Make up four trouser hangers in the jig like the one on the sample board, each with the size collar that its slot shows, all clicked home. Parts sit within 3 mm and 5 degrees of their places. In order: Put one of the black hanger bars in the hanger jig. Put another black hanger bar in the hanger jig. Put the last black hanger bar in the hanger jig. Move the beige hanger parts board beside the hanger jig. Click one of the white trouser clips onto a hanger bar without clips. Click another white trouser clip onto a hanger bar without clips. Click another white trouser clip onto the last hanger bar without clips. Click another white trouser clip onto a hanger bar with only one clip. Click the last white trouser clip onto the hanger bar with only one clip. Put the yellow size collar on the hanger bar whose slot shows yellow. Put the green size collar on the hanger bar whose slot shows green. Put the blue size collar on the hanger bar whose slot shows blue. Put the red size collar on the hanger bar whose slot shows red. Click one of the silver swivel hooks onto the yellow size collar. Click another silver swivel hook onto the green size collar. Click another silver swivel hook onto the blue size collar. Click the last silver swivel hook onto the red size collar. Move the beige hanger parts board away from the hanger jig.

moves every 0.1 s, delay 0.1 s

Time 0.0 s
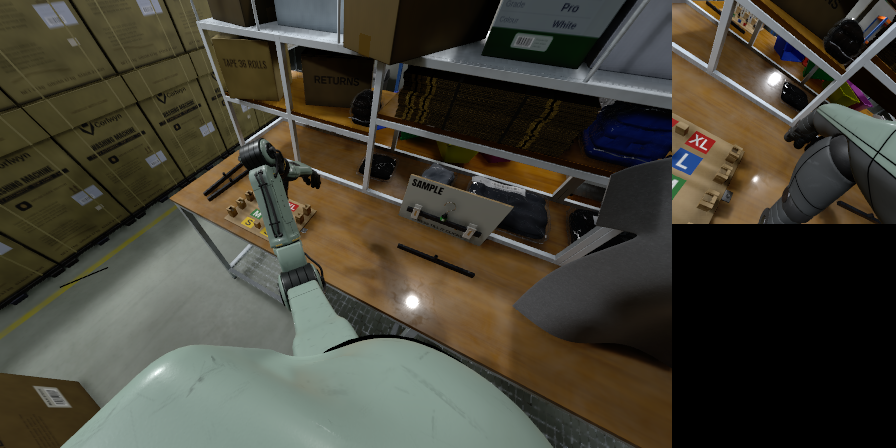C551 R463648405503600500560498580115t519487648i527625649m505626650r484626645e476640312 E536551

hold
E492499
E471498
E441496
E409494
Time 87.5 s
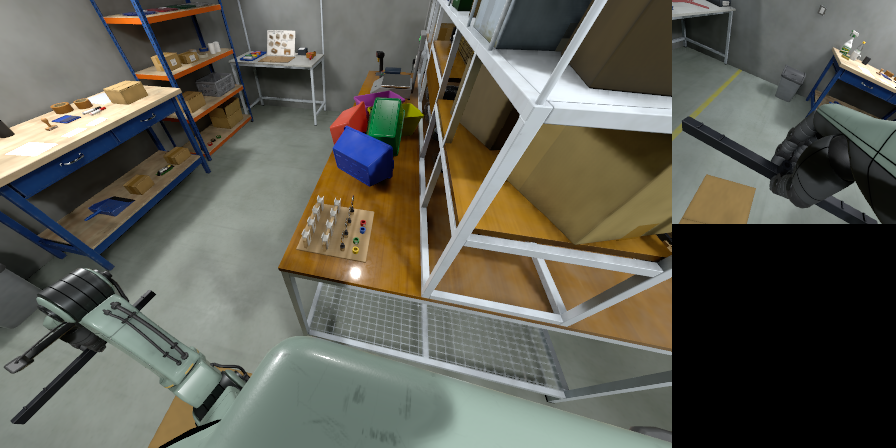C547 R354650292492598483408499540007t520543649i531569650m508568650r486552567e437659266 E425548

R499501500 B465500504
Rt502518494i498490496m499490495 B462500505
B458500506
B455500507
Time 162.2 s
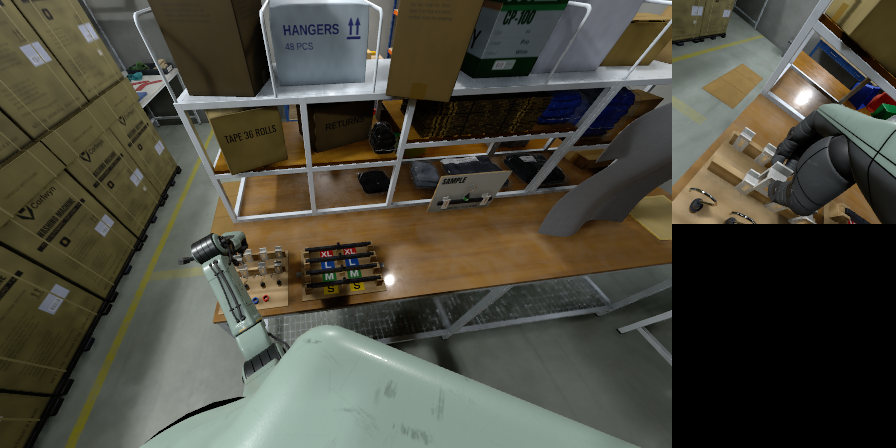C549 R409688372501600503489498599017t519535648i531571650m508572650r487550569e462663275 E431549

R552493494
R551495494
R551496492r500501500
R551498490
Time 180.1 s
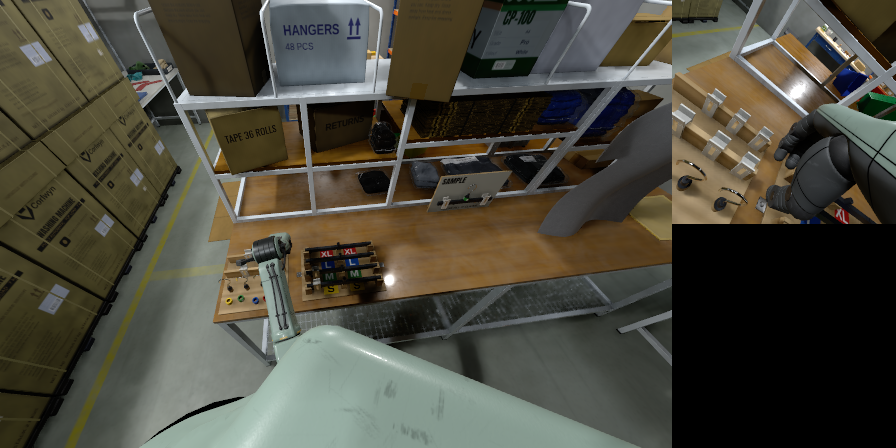C549 R438695376507600502489498599033t520530648i531582650m508582650r487548580e473667270 E431549

R448500503500499503500
R448503502
R448506502499500502500
R451510502500500503500
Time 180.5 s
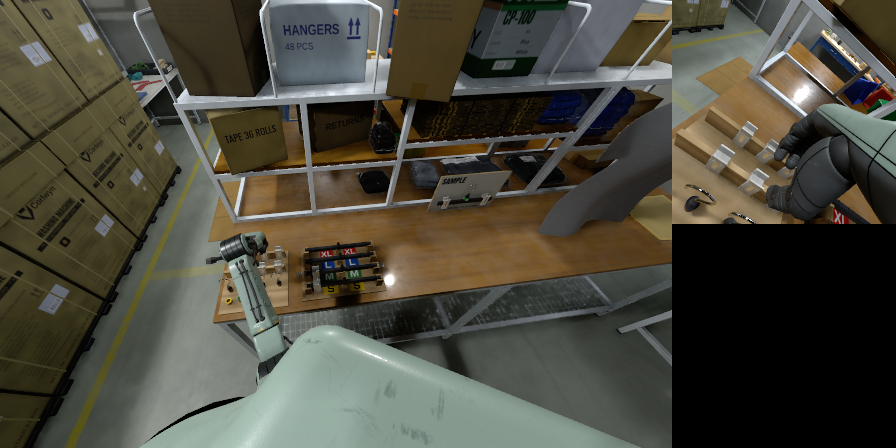C549 R414696377504600501489499599033t520530648i531582650m508582650r487548580e464663276 E431549

R458516501
R469520500500500501500
R482521500
R493518500
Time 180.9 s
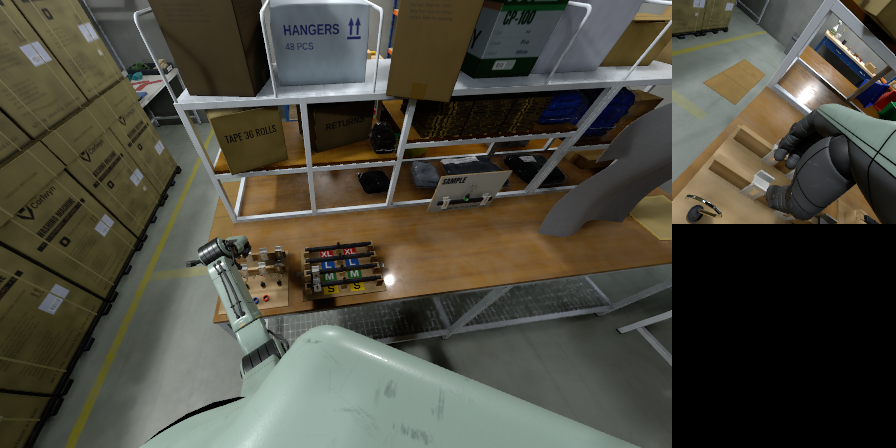C549 R400704378503600501489499599033t520530648i531582650m508582650r487548580e457660279 E431549

R500510500
hold
R501500500
hold
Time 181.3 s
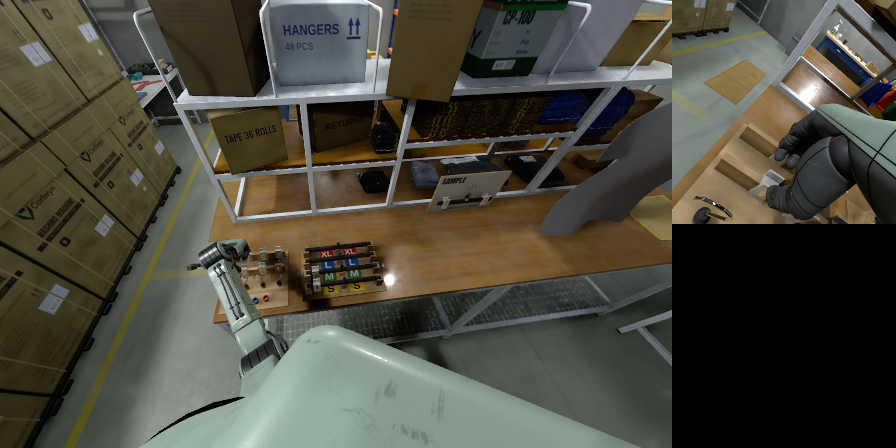C549 R399707378502600501489499599033t520530648i531582650m508582650r487548580e457660278 E431549

R500503500t500502500i500497500m500498500
R501509501t500504500i500495500m500495500
R502514500i500495500
R502516499t500503500i500495500m500495500
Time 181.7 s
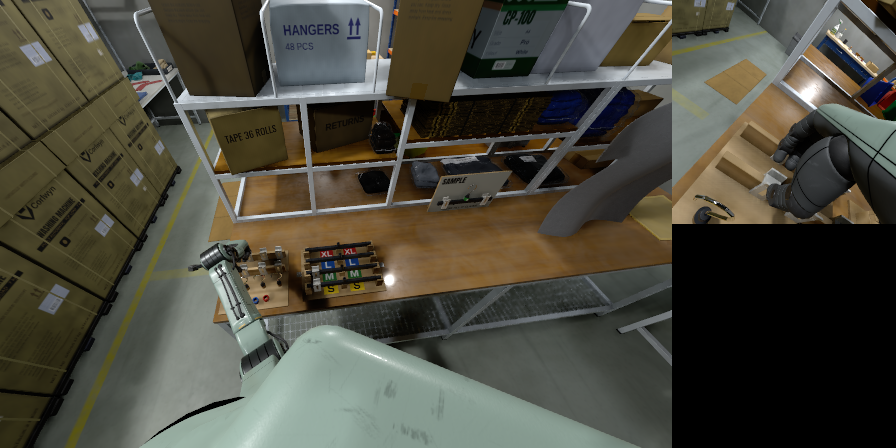C549 R400710378502600501489499599026t520533648i531578650m508578650r487548580e458660278 E431549

R502514498t500503500i500495500m500495500
R501507499i500495500m500495500
Rt500503500i500499500m500498500
R500500500500499501500i500498499
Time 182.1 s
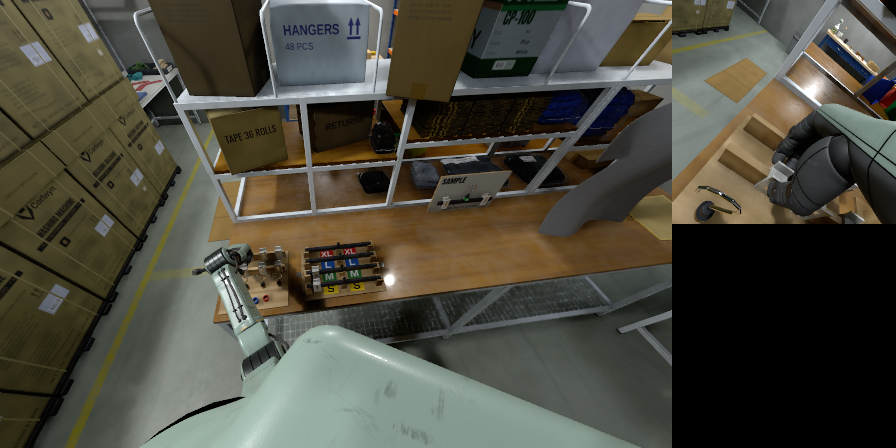C549 R400714378502600502489499599021t520535648i531574650m508574650r487548580e458661277 E431549

Rt501512497i499493498m500494498r500500498
R500500499500500500500t502522493i498488496m499489495r500500496
Rt502526491i498486495m499487494
Rt502526491i498485495m499486494r500500496
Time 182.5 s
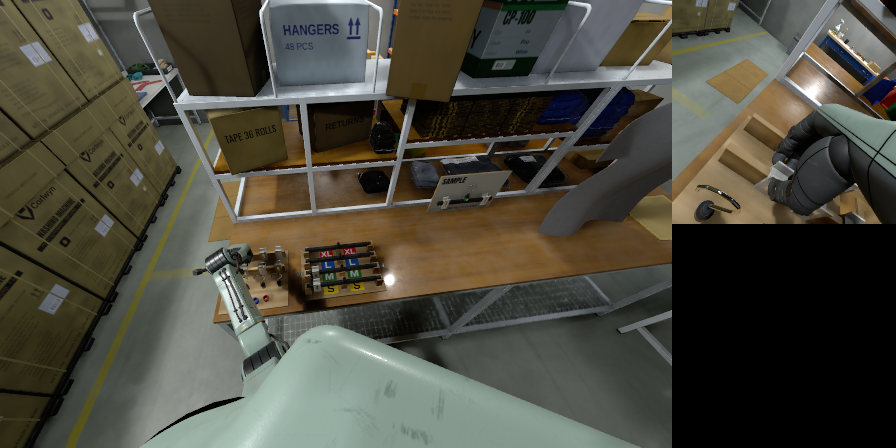C549 R400714377502600501488499599017t520537648i531573650m508573650r487548576e459661277 E431549

Rr500500497
Rr500500497
R500499500i497486495r500501497
R501490500
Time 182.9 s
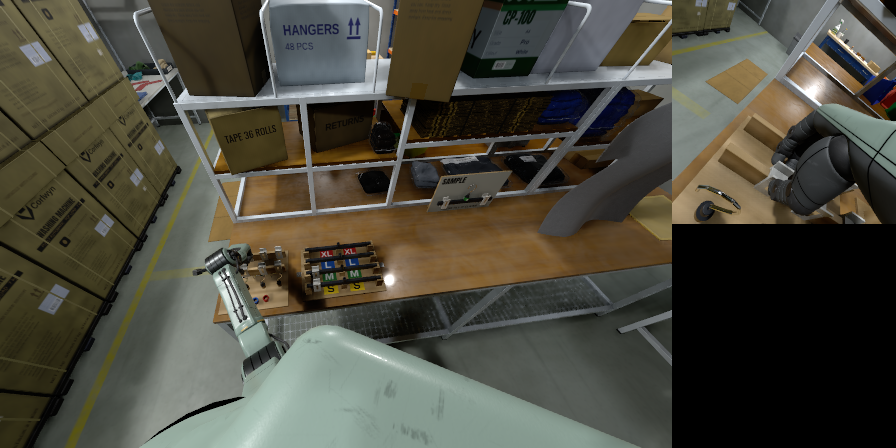C549 R400714377502600502488499599017t520537648i531573650m508573650r487549572e459661277 E431549

R502478500r500501497
R501466500
R501458500r500501497
R514460502
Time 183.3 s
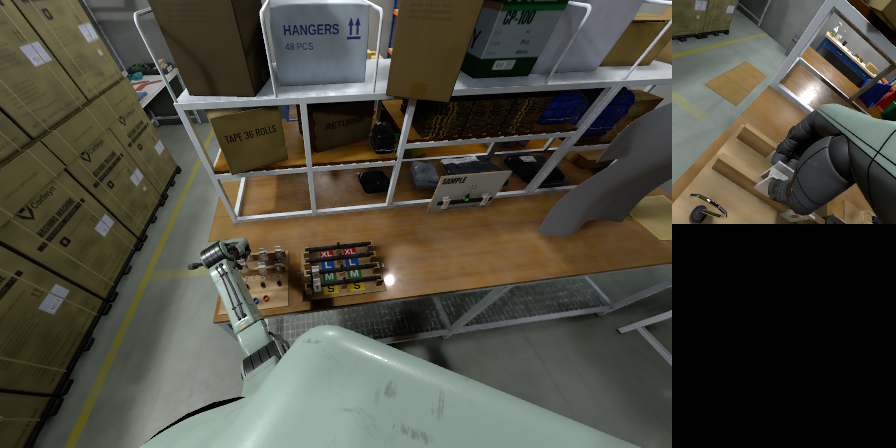C549 R401700377501600502488498599017t520537648i531573650m508573650r487550569e458660278 E431549

R530468504
R543476505t503526491r500501499
R550481507
R552487508
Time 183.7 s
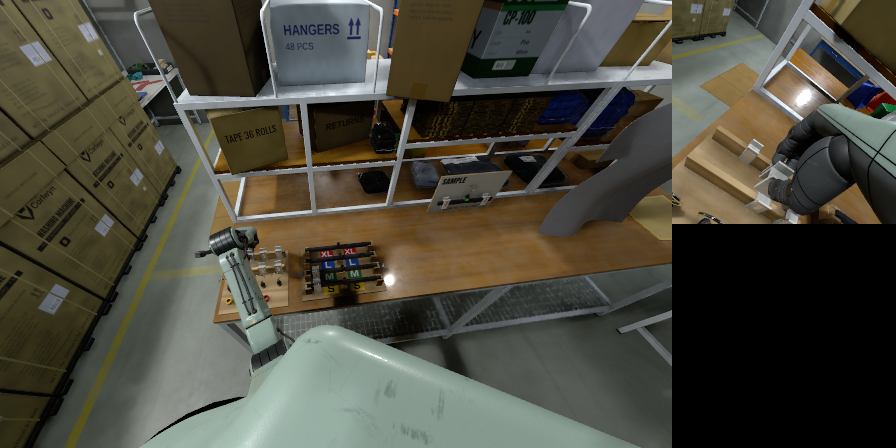C549 R418688380501600502488498599017t520537648i531573650m508573650r487551567e465662279 E431549

R551492509
R551496510
R552498509
R552499509
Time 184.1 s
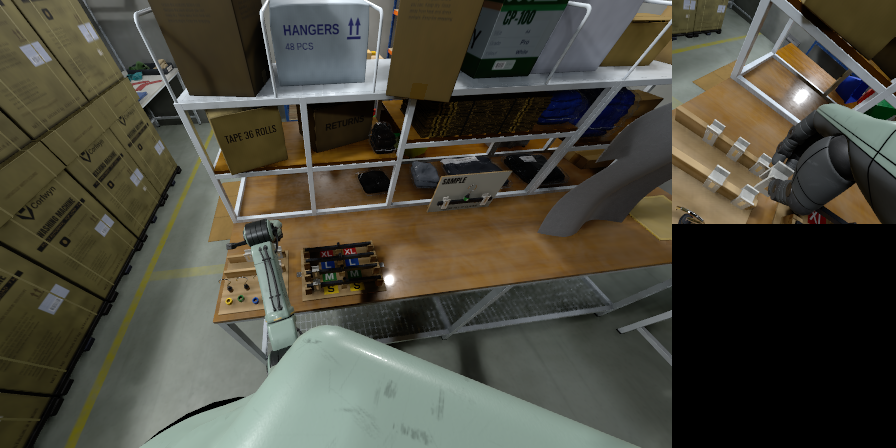C549 R441686383501600502488499599017t520537648i531573650m508573650r487551567e474663279 E431549

R551500509500501500500
R551506508
R549513506
R541519505
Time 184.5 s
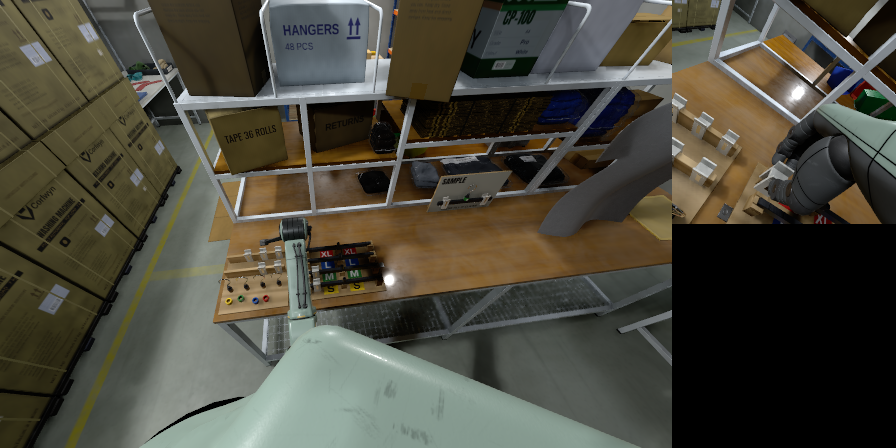C549 R464689387501600501488499599017t520537648i531573650m508573650r487551567e482664279 E431549

R531523503
R519523502
R508519501
R501511501500500499500
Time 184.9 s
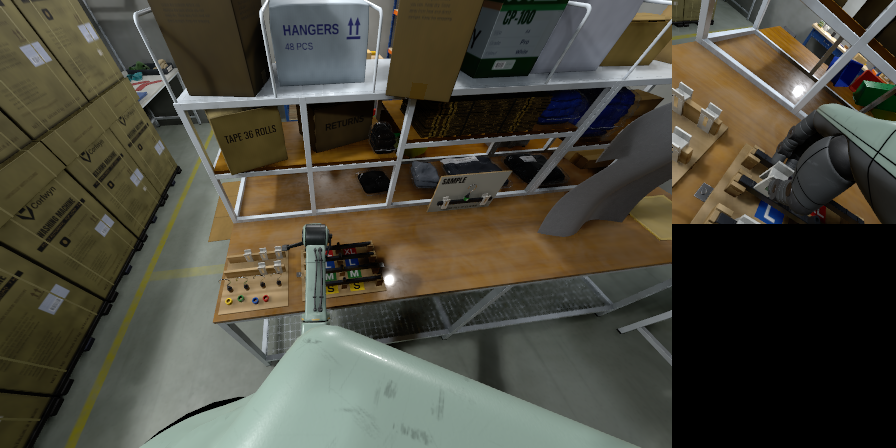C549 R473698388501600501489499599017t520537648i531573650m508573650r487551567e485665276 E431549

R500504500
R500500500
hold
hold
R501501501
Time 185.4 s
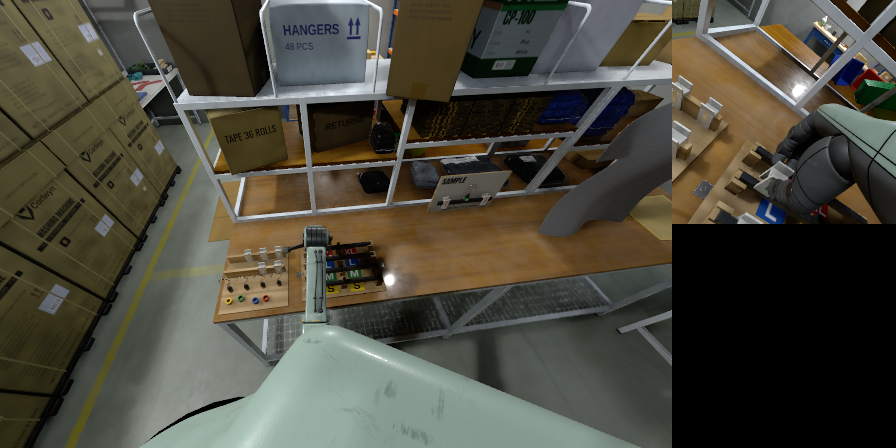C549 R473699388502600501489499599017t520537648i531573650m508573650r487551567e485665276 E431549

R503503501500499501500
R502506501
R501509501
R500507500
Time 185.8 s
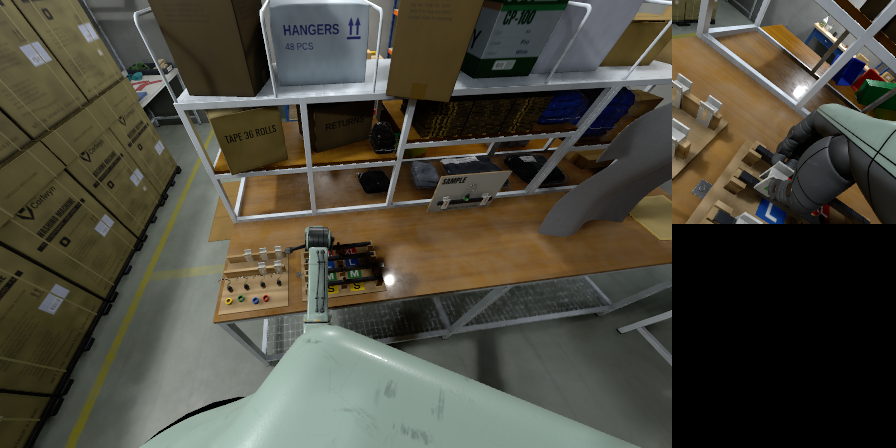C549 R474702388501600501488499599017t520537648i531573650m508573650r487551567e485665276 E431549

hold
hold
R499508500501500500500
R499516501
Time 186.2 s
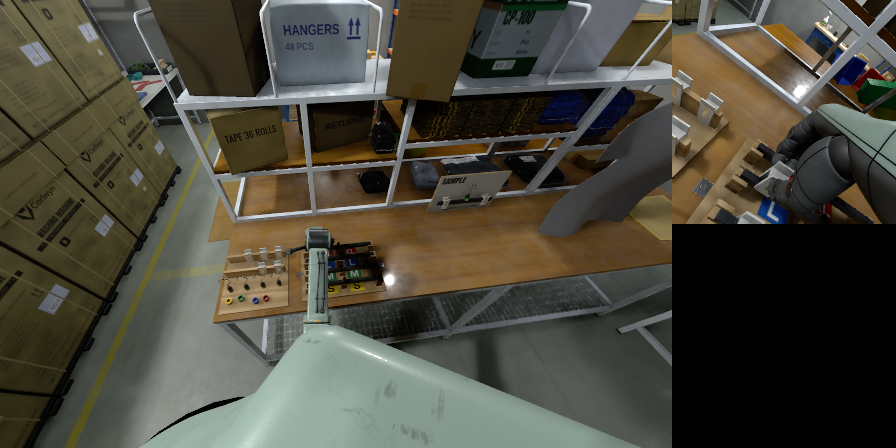C549 R474704389501600502488499599017t520537648i531573650m508573650r487551567e485665276 E431549

R499520500
R500519500
R501516500501500500500
R501511500
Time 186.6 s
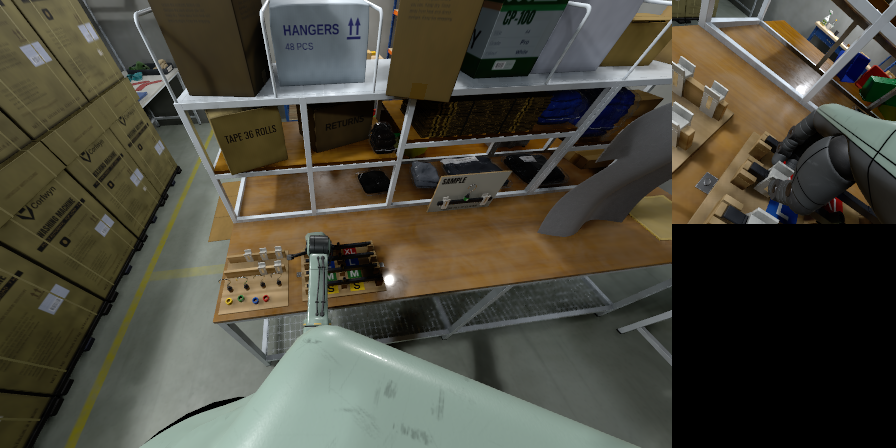C549 R474712389501600502488498599017t520537648i531572650m508572649r487551567e485666274 E431549

R501507500
hold
hold
R501502501t501514496i499493498m499494497
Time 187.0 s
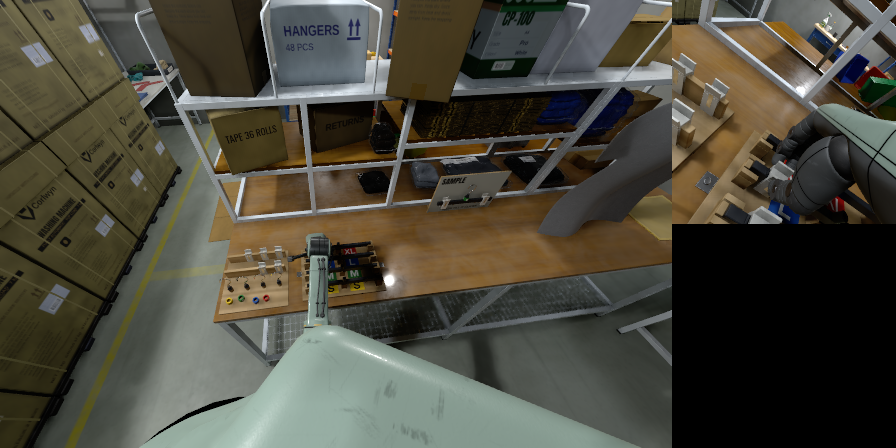C548 R474712389501600503488498599016t520537648i531572650m508572649r487551567e485666275 E431549

R501499501t500501500i500501500m500500501
R500499501t500499500m500501500
Ri500501500
Rt500500499i500501500m500501500
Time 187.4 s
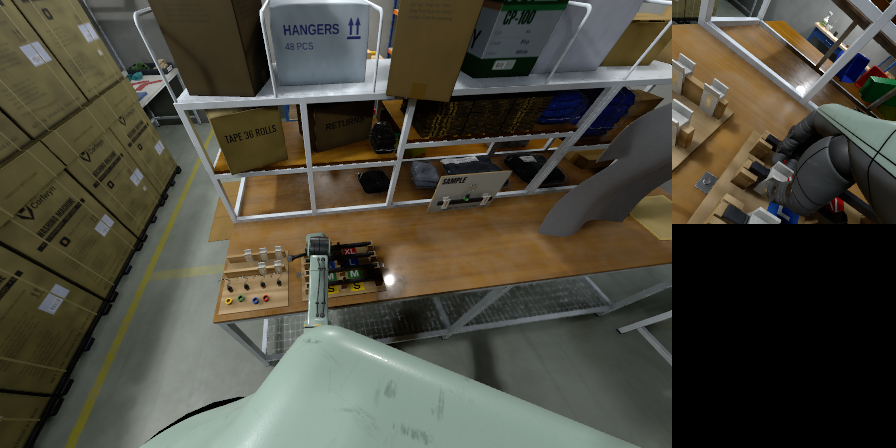C549 R474712389501600502488498599021t520534649i531574650m508574650r487551567e485666274 E431549

Ri500501500m500501500
Rt500496500i500505500m500505500r500500501
R500496500t500494501i500507500m500508500r500498506
R501486499
